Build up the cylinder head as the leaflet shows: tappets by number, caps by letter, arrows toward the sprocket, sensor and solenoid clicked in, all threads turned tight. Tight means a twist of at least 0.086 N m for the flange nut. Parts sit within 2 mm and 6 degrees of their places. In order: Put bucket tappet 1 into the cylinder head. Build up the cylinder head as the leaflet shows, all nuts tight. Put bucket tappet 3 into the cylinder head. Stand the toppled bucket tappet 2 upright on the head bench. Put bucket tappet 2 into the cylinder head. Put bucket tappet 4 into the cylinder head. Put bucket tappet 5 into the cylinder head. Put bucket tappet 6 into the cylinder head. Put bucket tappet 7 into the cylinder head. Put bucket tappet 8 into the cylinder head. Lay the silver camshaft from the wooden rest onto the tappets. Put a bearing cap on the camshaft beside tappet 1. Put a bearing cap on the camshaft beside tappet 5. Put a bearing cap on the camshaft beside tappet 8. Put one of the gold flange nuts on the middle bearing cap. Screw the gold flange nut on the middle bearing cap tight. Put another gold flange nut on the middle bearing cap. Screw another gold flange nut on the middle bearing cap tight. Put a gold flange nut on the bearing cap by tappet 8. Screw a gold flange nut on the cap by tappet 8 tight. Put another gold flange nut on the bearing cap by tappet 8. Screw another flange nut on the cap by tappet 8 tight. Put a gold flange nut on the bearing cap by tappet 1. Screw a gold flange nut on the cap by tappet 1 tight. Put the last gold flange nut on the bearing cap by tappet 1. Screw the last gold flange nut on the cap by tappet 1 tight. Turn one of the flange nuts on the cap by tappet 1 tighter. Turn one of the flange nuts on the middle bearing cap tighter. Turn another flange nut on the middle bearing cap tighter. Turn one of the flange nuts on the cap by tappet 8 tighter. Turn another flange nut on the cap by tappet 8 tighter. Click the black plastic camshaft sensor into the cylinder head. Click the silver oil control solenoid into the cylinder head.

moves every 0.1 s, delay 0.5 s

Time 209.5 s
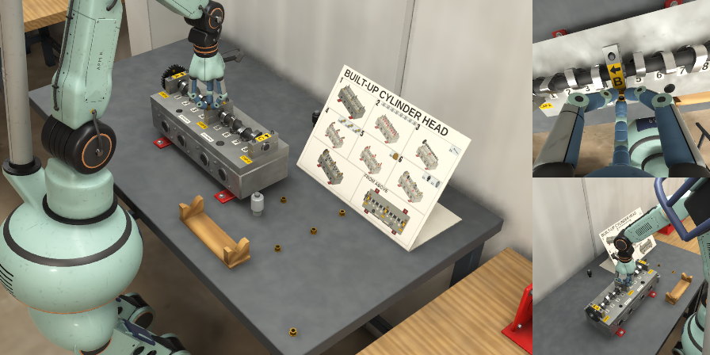C538 R467746638500600501488501401011t500487645i512507645m488507646e425631583

R501500500500445500500i499499499
R500500500500446500500i499499500m502500499
R500500500500446500500
R500500500500445500500t500501500
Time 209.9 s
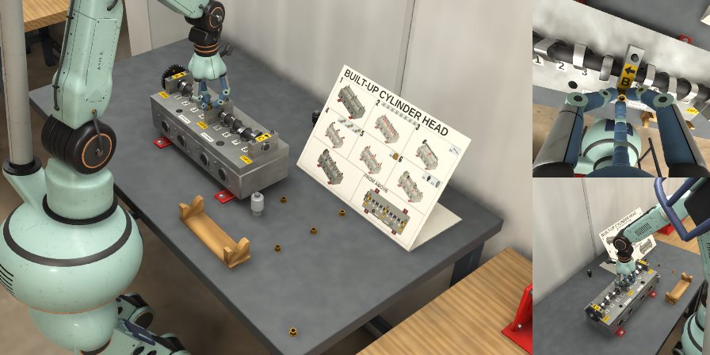C538 R467746639500600500561500421013t500486645i512509646m486506646e425631583

R500501500500445499500
R500501500500445499500
R500500500500444500500
R500500500500444500500
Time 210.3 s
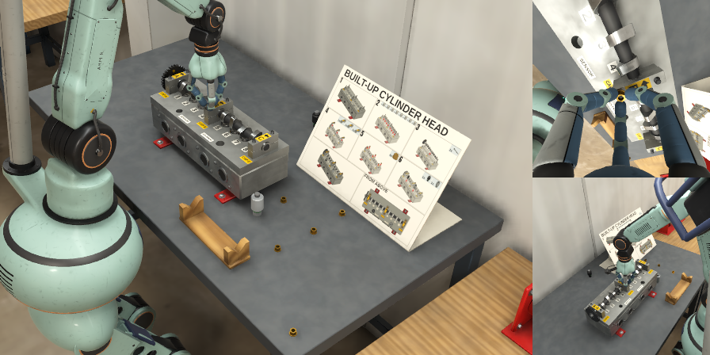C538 R467746639500600500600500493013t500486645i512508645m487506646e425632583

R500500500500444500500
R500500500499445500500t500502499m502500499
R500500501499445499500i500500499
R500500501500445499500
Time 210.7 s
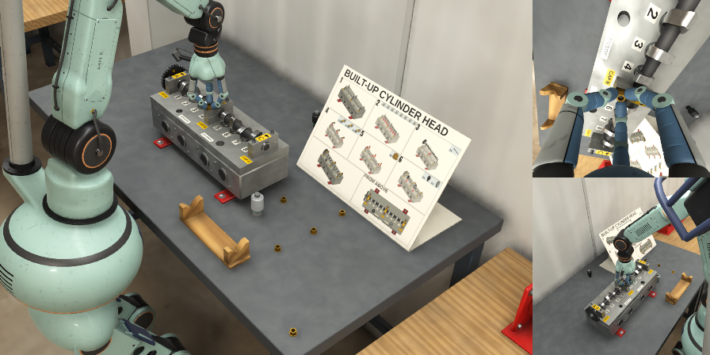C538 R467746638500600500572500569012t500486645i511508645m487507646e425631583

R500500500500445500500
R500500500500445500500i500499500
R500500500500445500500
R500500500500445499500
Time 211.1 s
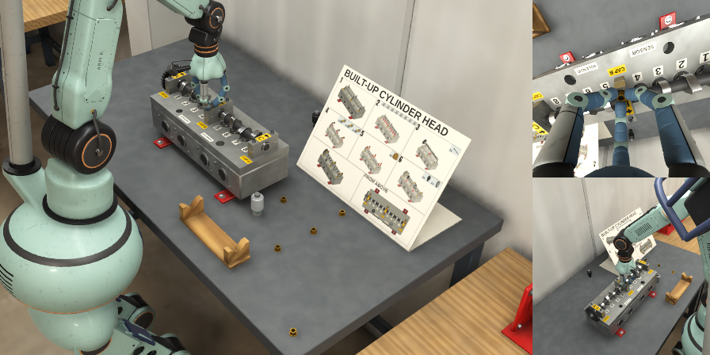C538 R467746638500600500496500600012t500486645i512508646m487506646e425631583

R500500500500445499500t500503499
R500500500499445500500t500499500i500499500m501500500
R500500500499445500500t500501499i496497498m504498498
R500500500500450499500t500504498i493495496m508496496
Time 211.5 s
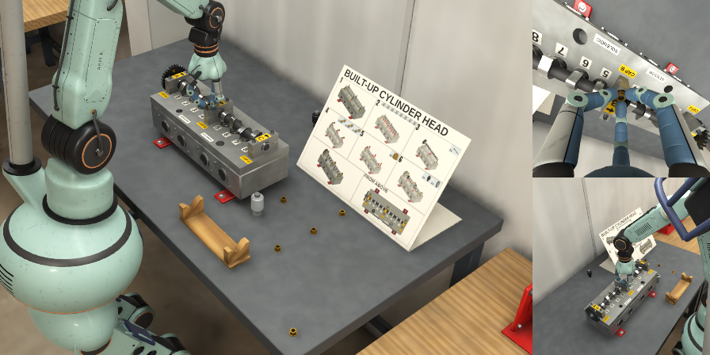C538 R468746638500600500423500563012t500486645i512508645m488507645e425631583

R500500500501471499500t500506498i492494496m509495496
R500500500500491500500m508496496
hold
R500500500500500500500i493496496
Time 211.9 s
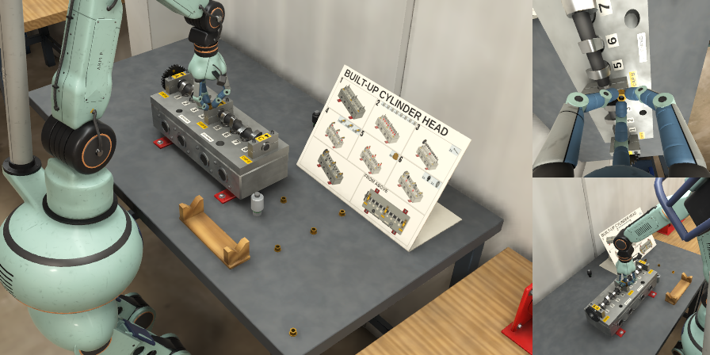C538 R468746638500600500401500484012t500486645i512508645m488507645e425632583

hold
R500500500500505500500
R500500500500526500500
R500500500500546500500
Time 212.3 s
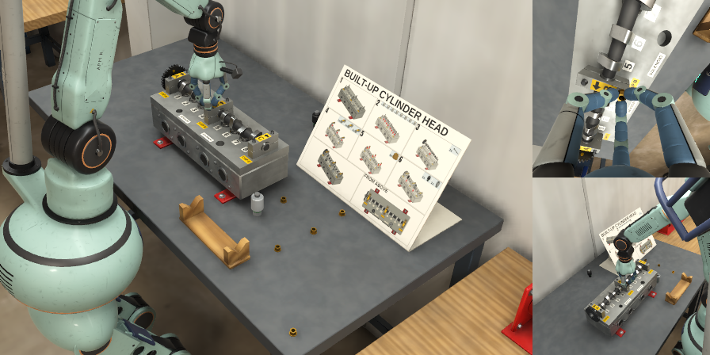C538 R467746638500600500414500450009t500487645i511506645m489506645e425631583

R500500500500553501500
R500500500500555501500
R500500500500557500500i492498496m506494496
R500500500500556500500
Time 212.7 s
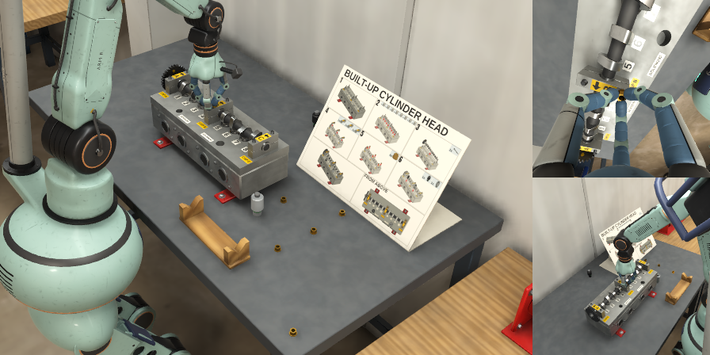C538 R467746638500600500406500466009t500487645i512506645m490507645e425631583

R500500500501556500500
R500500500501555500500
R500500500500556501500
R500500500500556501500
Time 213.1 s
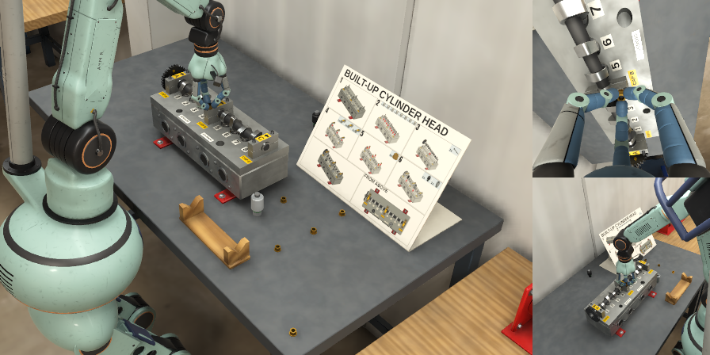C538 R467746639500600500407500537009t500487645i512505645m490507645e425631583

R500500500500555500500t500505497i492499496m506494496
R499500500500555500500
R500500500501555501500
R500500500501557501500
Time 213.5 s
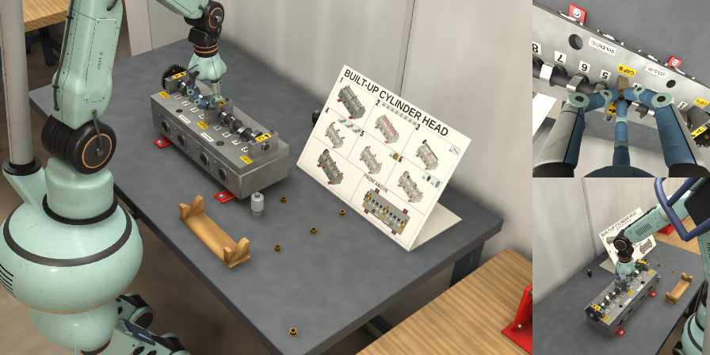C538 R468746638500600500466500594009t500487645i511505645m490506645e425632583

R500500500500555500500i494498497
R500500501500556500500
R500500501500555500500
R500500500500556500500
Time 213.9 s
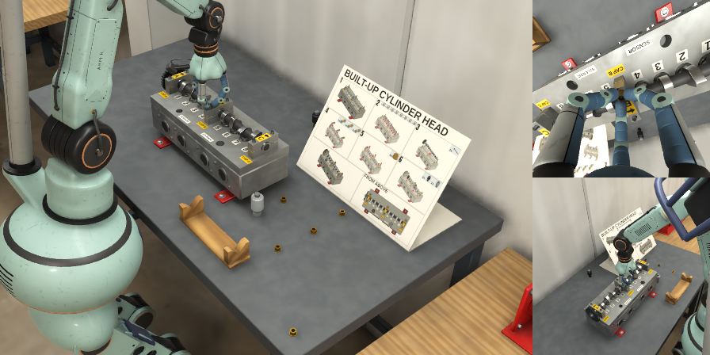C538 R467746638500600500548500588009t500487645i510506644m489506645e425632583

R500500500501555500500
R500500501501555500500
R500500501500555501500
R500500501500557501500
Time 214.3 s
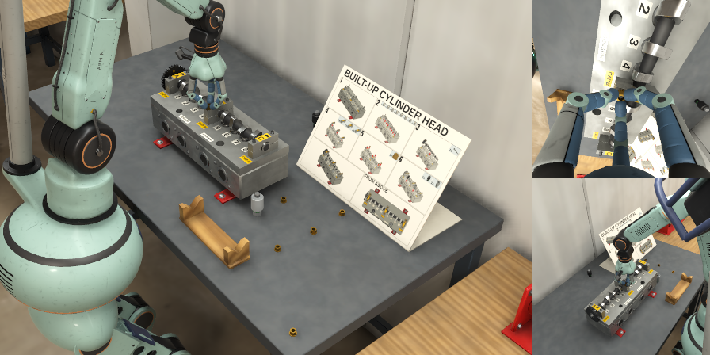C538 R468746638500600500598500521009t500487645i510507644m489505645e425632583

R500500501500555500500i495497498
R500500500500551500500
R500500501500530500500
R500500501
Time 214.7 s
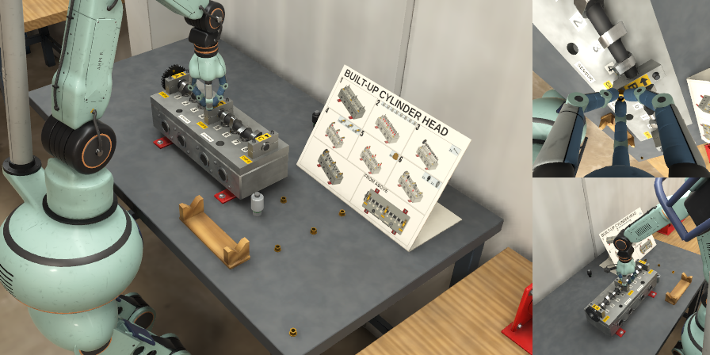C538 R468746638500600500581500441009t500487645i510507644m489506645e425632583

hold
hold
Rt500503499i496498498m505496497
Rt500501499i499499499m502499499
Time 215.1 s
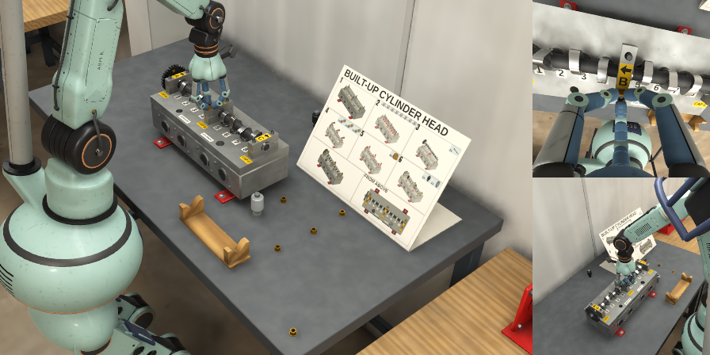C538 R467747638500600500515500401009t500488644i511507645m489506645e425632583

R501497500t500499500i501501500m499501500
R503489497t500497500i503502500m497501500
R509482490500499500500
R523484474500494500500t500497501i503502501m497502501
R536490460500489500500t500497501i503501501m497502501
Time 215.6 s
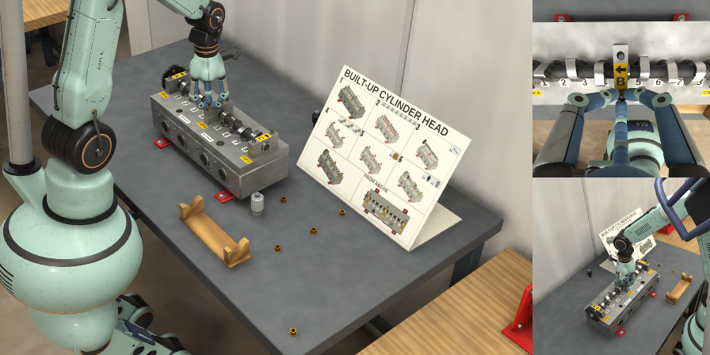C538 R467746638500600500515500401010t500487645i511507645m489507645e425632583

R542495454500485500500t500496501i503501501m497502501
R544499453500482499500t500497501i503501501
R544503453499480499500t500498501m498501501
R543505453498479499500t500499501
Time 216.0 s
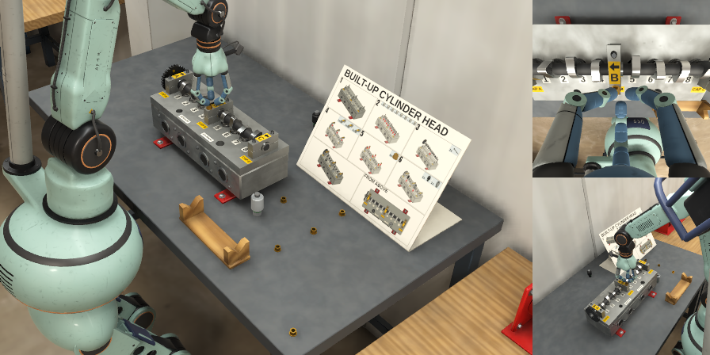C538 R473741633500600500518500402015t500485645i514509645m486507645e423630579

R544509452499478499500
R542513453499479499500
R541516454499480499500
R542521455499480499500
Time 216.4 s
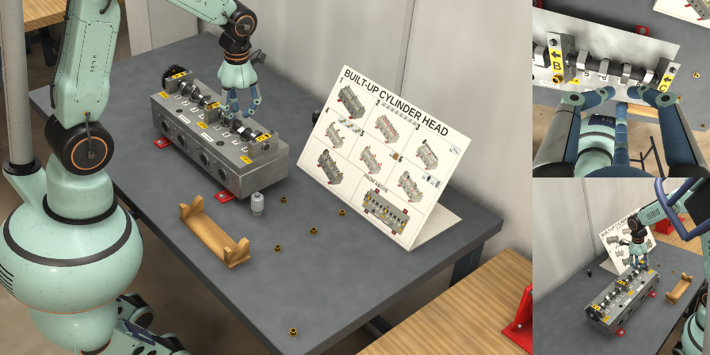C538 R491740613499600501543501410022t500481646i516510646m484509646e427631577

R541527457499482499500
R538533459499485499500
R533540463499488499500
R528546469499491499500
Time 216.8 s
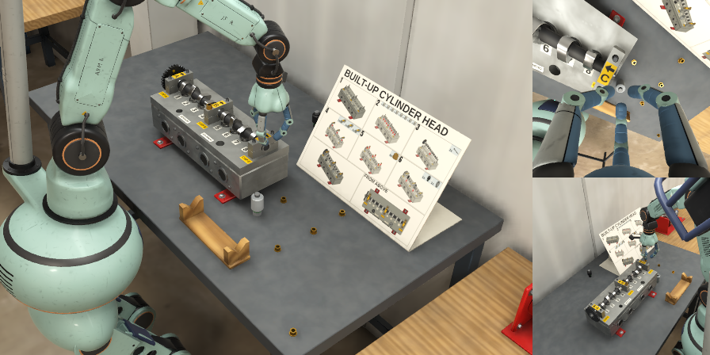C538 R510745592499600501569501428023t500480647i517510646m483510647e439635576

R521552477
R515554485
R508543492
R502528497
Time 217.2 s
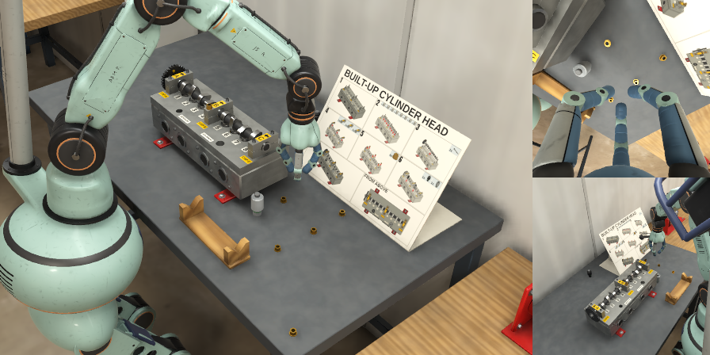C538 R527759575499600501584501446023t500480647i517510646m483510647e457644572

R499514500
R499505501
R500501500
hold
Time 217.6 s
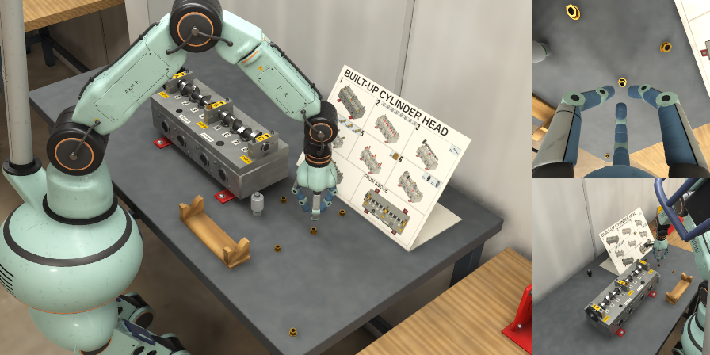C538 R534780567499600501586501449023t500480647i517510646m483510647e472656569

R500502500t500501500i499500500m501499500
R500508499t500505498i495497498m506497497
R500514499t500501500i500499500m501500500
R500514499i500500501
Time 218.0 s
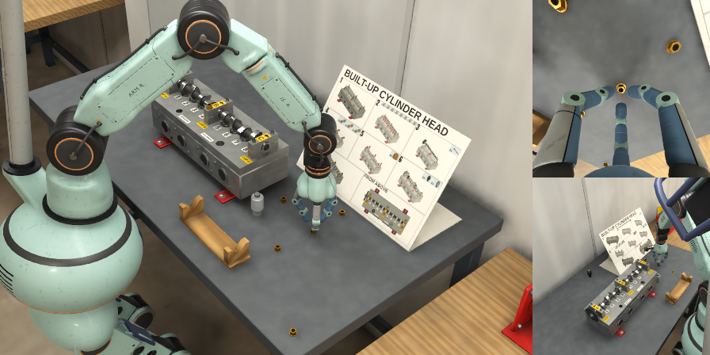C538 R534783567500600500586500449023t500480647i517510646m483510647e473658570

R500511500
R500506500
hold
hold
Rt500505500i495497500m504498500
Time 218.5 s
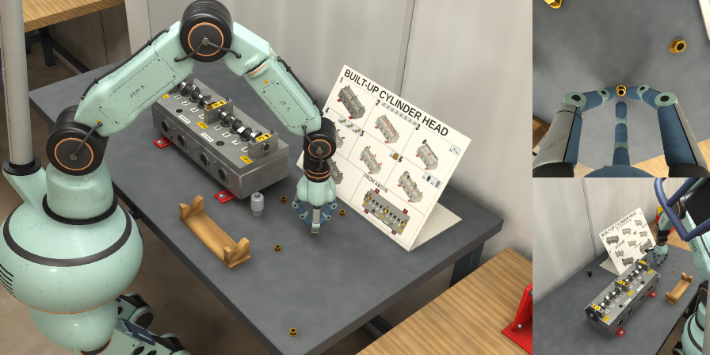C538 R534787567500600500586501449018t500483646i515508646m486508646e475660569

hold
Rt500505500m504497500
Rt500505500i495497500m504497500
Rt500505500i495497500m504497500
Rt500502499i497498498m503498498
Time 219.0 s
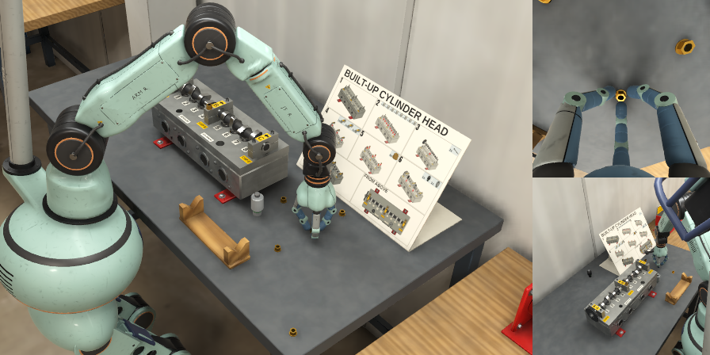C538 R534789567500600500586500449020t500482647i516509647m484509647e476661569

Rt500505496i493496495m507496495
Rt500506496i491495494m509495494
Ri492495495
Rm508496496
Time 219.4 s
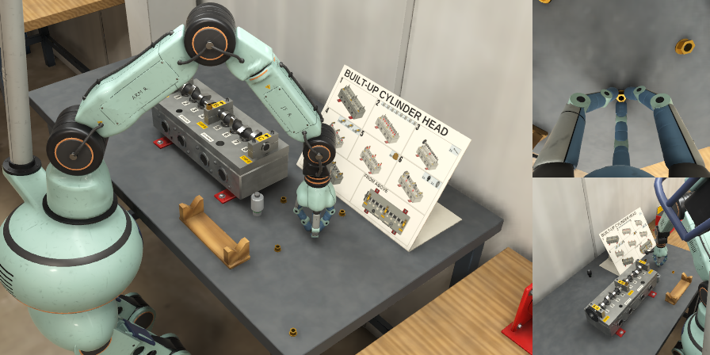C538 R534789567500600500586500449010t500487647i511507647m488507647e476661569

hold
hold
R500488501
R499475502
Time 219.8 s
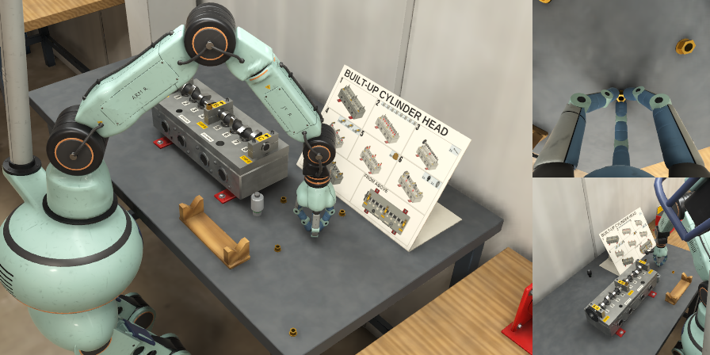C538 R534790567500600500586500449009t500488646i510506646m489506646e476661569

R496461505
R494452509500497500500
R489449517500487500500
R484450524499477501500
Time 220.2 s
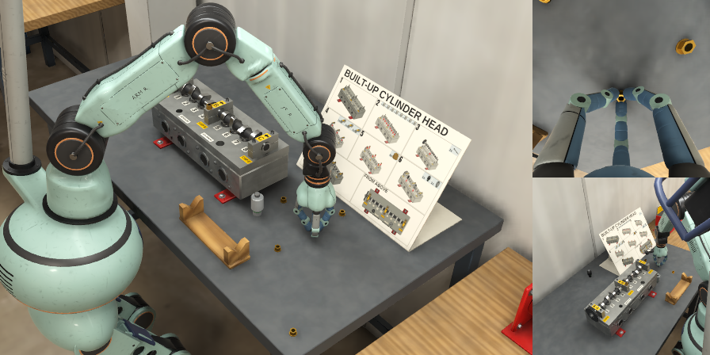C538 R533789567500600500586501449009t500488646i510506646m489506646e475660569

R481457528499468501500
R480465530500461501500
R480473529500458501500
R481479528500458501500
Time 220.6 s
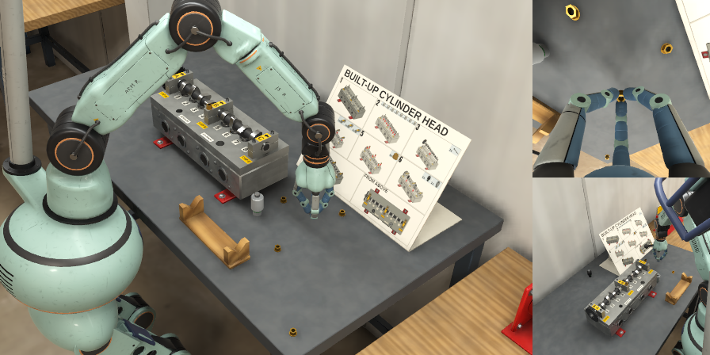C538 R532771570500600500588500453009t500488646i510506646m489506646e464649571

R483483527500458501500
R484486526500458500500
R484488524500458500500
R484489524500457501500
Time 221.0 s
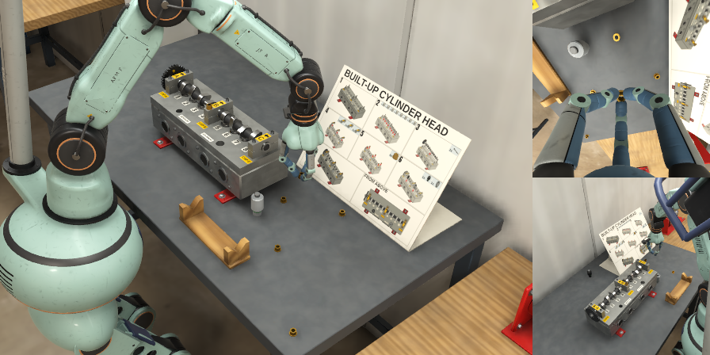C538 R523753582500600500600500502009t500488646i510506646m489506646e450640575

R484491523500458501500
R485493523500459500500
R485493523500458500500
R485493522500458500500
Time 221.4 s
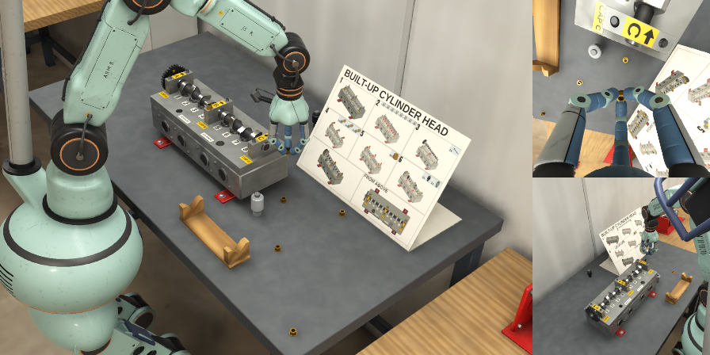C538 R516746594501600500579500562009t500488646i510506646m489506646e442636577

R485495522500458501500
R485495523500459501500
R485495523500458500500
R485496523500458500500
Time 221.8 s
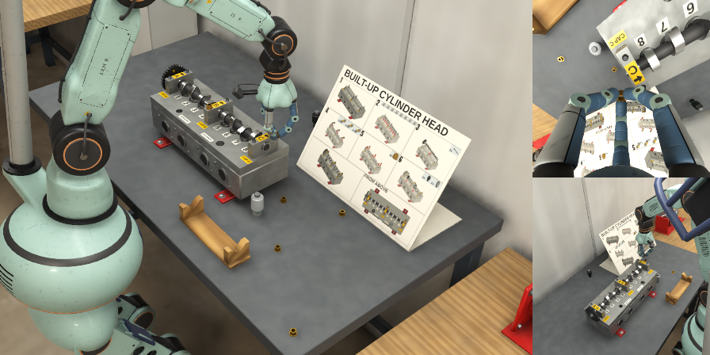C538 R509742604501600499525500597009t500488646i510506646m489506646e437634579

R484498524500458500500
R484498524500459500500
R483498525500458500500
R483499526501459501500
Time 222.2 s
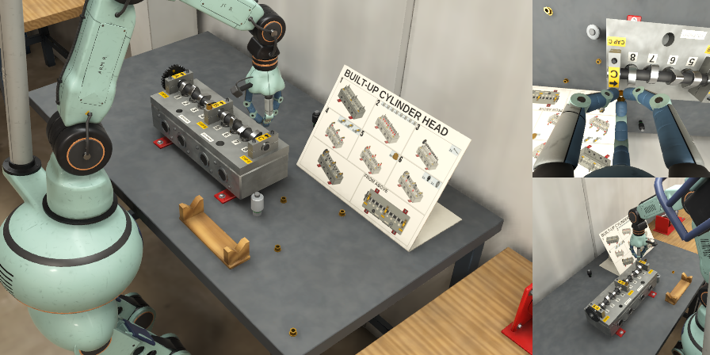C538 R502739614500600499462501593009t500488646i510506646m489506646e434633580

R482500528501458501500
R480501530500458500500
R478503533500460500500
R478506533500466500500
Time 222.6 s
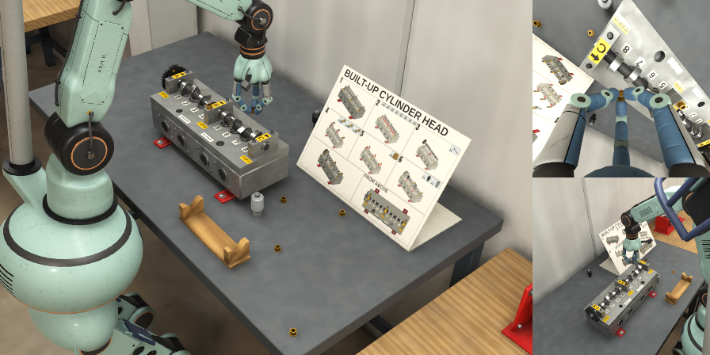C538 R495738624501600499414501551009t500488646i510506646m489506646e431633582

R482509527501479500500
R488509518
R494506508
hold
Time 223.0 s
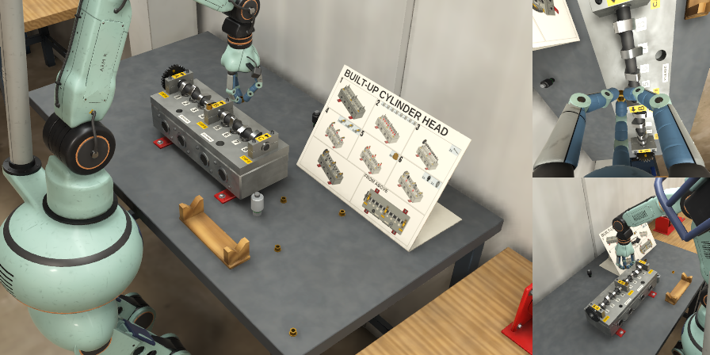C538 R485738639500600499401500483009t500488646i510506646m489506646e430634586

R500500500i492496496m507495496
hold
hold
R500504499
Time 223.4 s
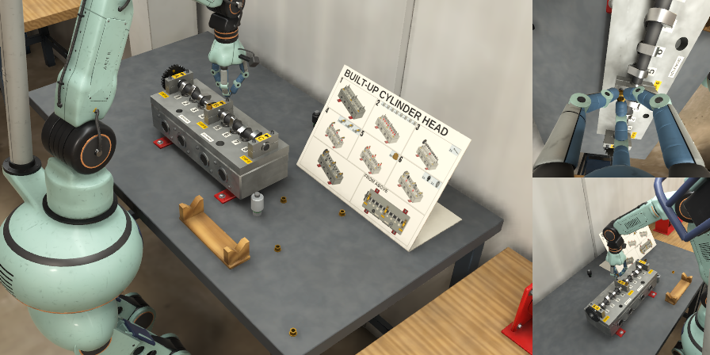C538 R479742648500600500406500465009t500488646i510506646m489506646e431635589

R500508499
R500509499
R500507500
R500504500
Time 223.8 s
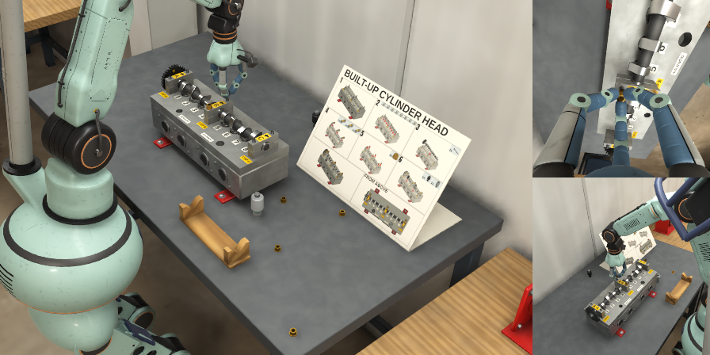C538 R479742648500600500406500465009t500488646i510506646m489506646e431635589

hold
hold
R500500501500524500500t500508496i491494495m509495495
R500499501500549501500m510495495
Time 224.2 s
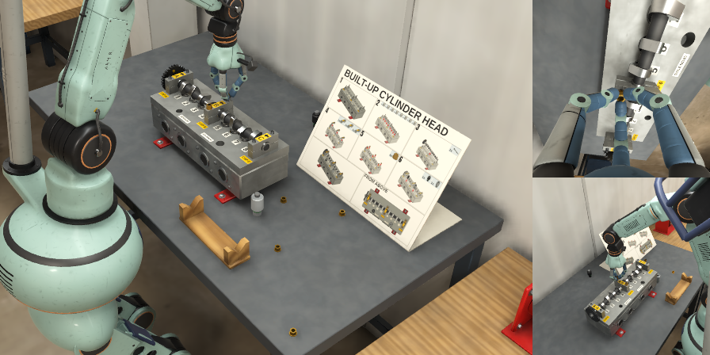C538 R479745647500600500406500465009t500488646i510506646m489506646e432636590

R500499501500558501500i490494494
R500499501500558500500i489495494
R500499501500560500500m508494495
R500500500500559500500
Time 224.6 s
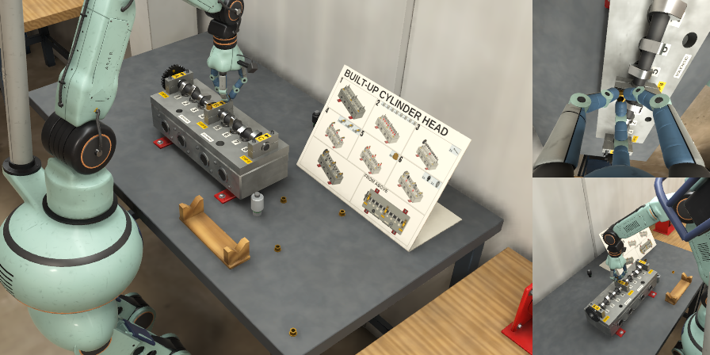C538 R479745647500600500405500470009t500488646i510506646m489506646e432636591

R500500500500559500500
R500499501501558500500
R500499501501558501500
R500500500501559501500
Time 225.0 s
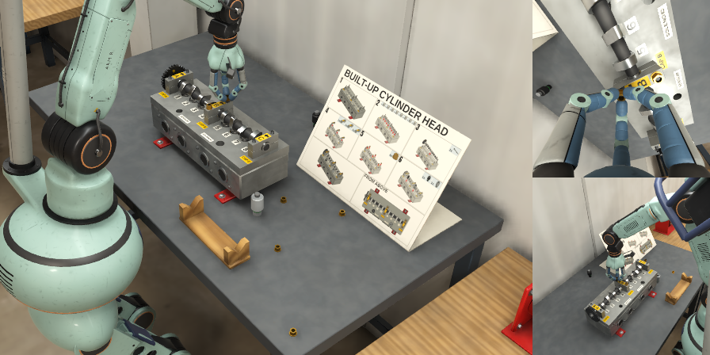C538 R479745647500600500416500554008t500488646i511505646m490507646e432636591

R500500500500559500500
R500499501500559500500
R500499501500559501500
R500500500501560501500
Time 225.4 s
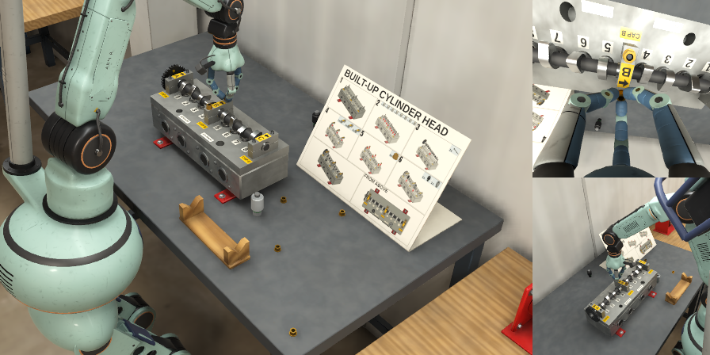C538 R479745648500600500490500599008t500487646i511505646m490506646e432636591

R500500500501558500500
R500499500500558500500
R500499500500558501500
R500500500500559500500
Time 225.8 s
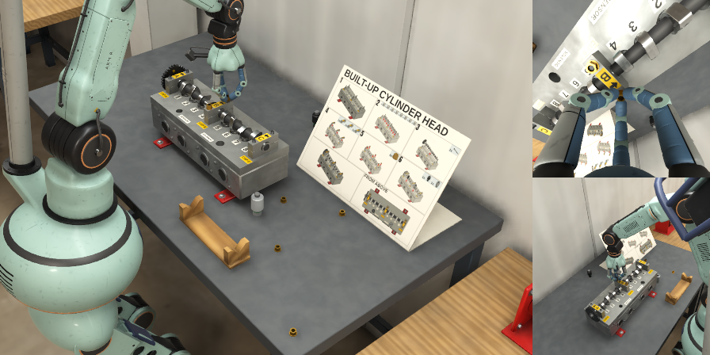C538 R479745648500600500572500570008t500488646i510505646m489506646e432636591

R500500500500559500500
R499499500501559500500
R499499500501558500500
R500500500500558501500t500506497i492496496m507495496
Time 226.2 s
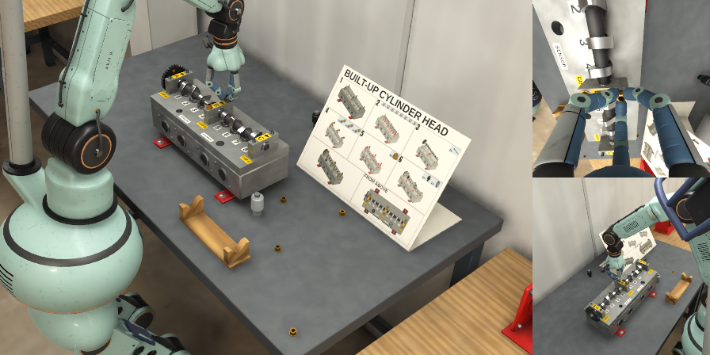C538 R479745648500600500599500488008t500488646i510505646m489506646e432636591

R500500500500558501500t500502499i497499499m502498499
R499499501500551500500t500499500i501500500m499500500
R499499500500511500500t500497500i502501500m497501500
R500500500500467500500t500497500i502501499m497501500
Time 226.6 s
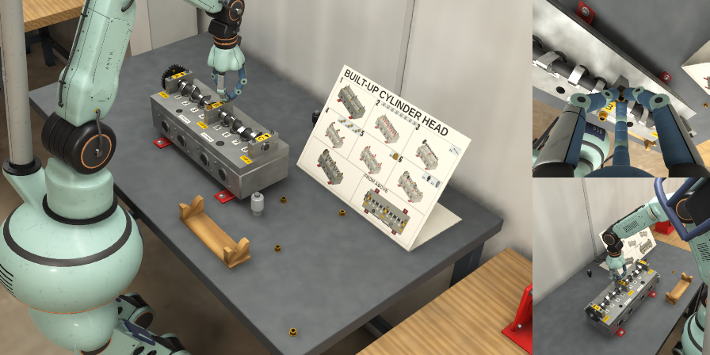C538 R479746647500600500552500414008t500488646i510506646m489507646e432636591

R500500500500448499500
R500500500500444499500
R500500500499445500500
R500500500499445500500
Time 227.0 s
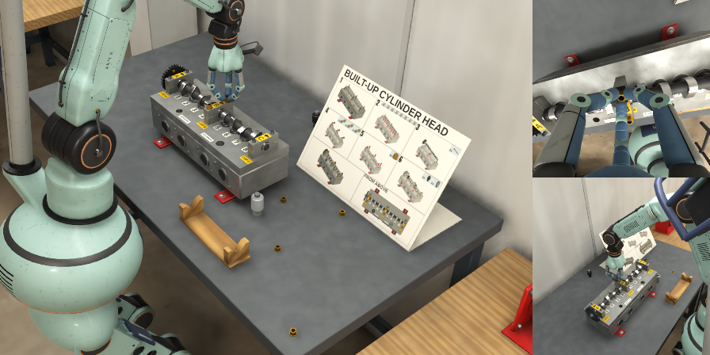C538 R479745648500600500481500402011t500487646i512506647m488507646e432636591

R500500500500444500500t500499500i501501500
R500500500500445500500
R500500500500445500500
R500500500500445500500
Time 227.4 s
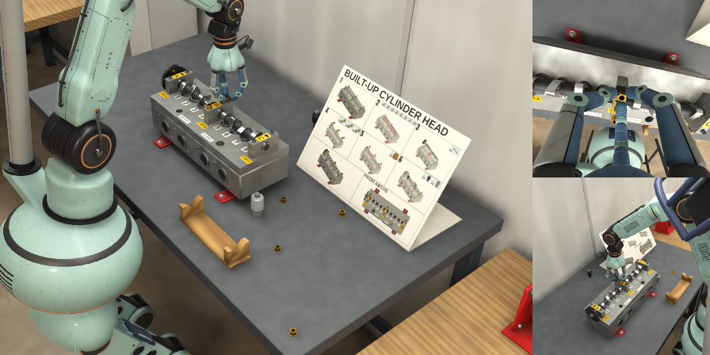C538 R479745648500600500553500415015t500485646i514507646m486508646e432636591

R500500500500444500500
R500500500500444500500
R500500500500445499500t500499500
R500500500500444499500
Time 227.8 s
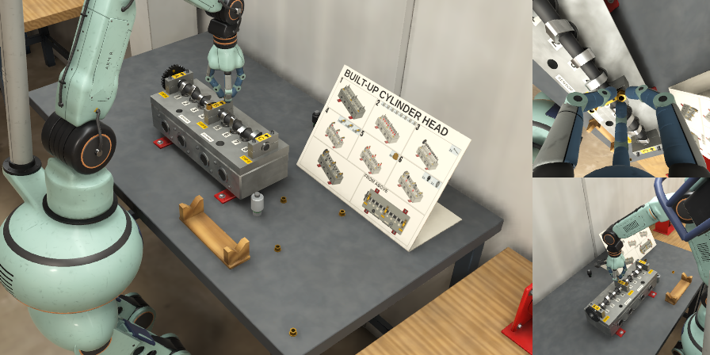C538 R479745648500600500599500483017t500484646i514508646m486508646e432636591

R500500500499445500500
R500500500499444500500
R500501500500446500500
R500500500500445500500
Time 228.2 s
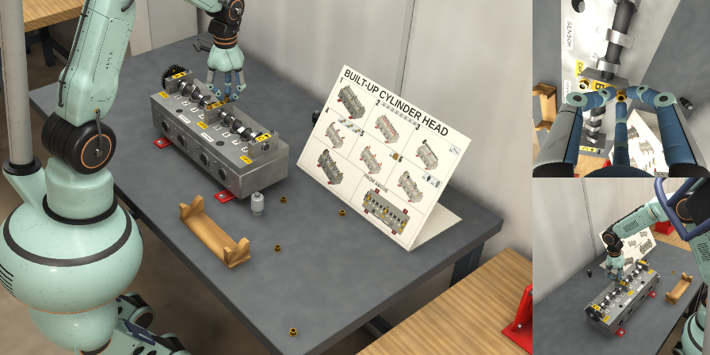C538 R479745648500600500578500563017t500484646i515508646m486508646e432636591

R500500500500445499500
R500500500500445499500
R500500500500444500500
R500500500500446500500
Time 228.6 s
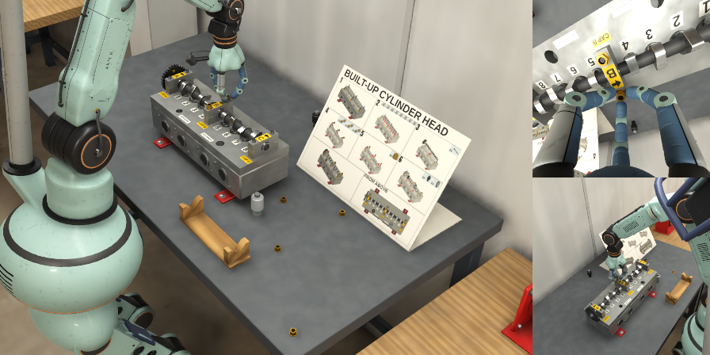C538 R479745648500600500504500600018t500483646i515508646m486508646e432636591

R500500500500445499500
R500500500500444499500t500504500i497498500m504498500
R500500500499444499500
R500500500499449500500t500504500i496498500m504498500
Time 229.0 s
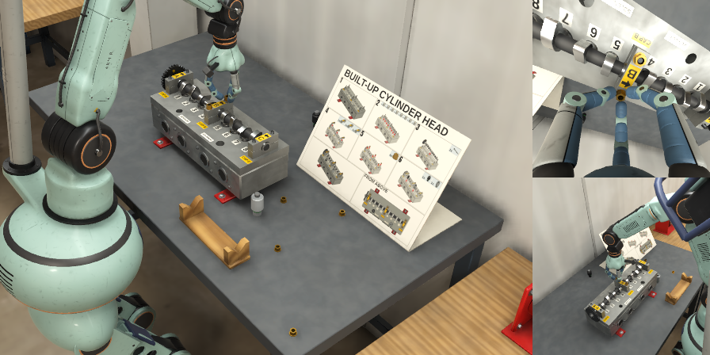C538 R479745648500600500429500570018t500483646i515508646m486508646e432636591

R500500500500469500500t500504500i496498500m504497500
R500500500500489500500t500499500i500501500m504497500
R500500500500498500500t500502499i497498498m503498498
Rt500505497i493496496m507497495
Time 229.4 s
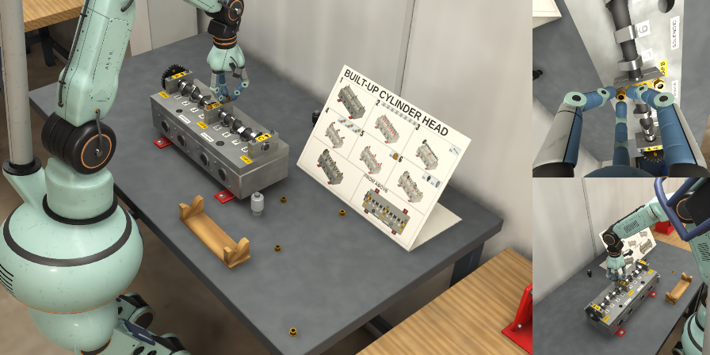C538 R479745648500600500400500493015t500484646i514508646m487508647e432636591

R500500500500504500500t500507497i492495496m508497495
R500500500500523500500
R500500500500544500500t500505498
R500500500501553500500i492495496m507495496
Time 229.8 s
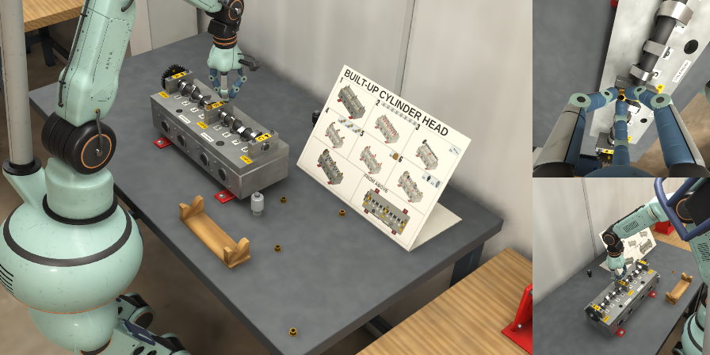C538 R479745648500600500411500455011t500486647i512507647m489506648e432636591

R500500500501555500500t500506497i491495495m508495495
R500500500500555501500t500507497i490495495m509494495
R500500500500555501500t500508496i490495494m510494494
R500500500500555500500
